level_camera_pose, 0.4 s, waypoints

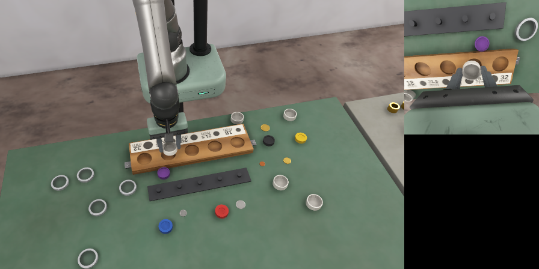R -98 847 654, 0 100 -1, -97 0 -24, 44. Base. Camera 919, 0 77 64, 100 0 0
R476712413500600499403500476044 B500500500

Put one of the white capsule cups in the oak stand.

R474716414500600500403500476035
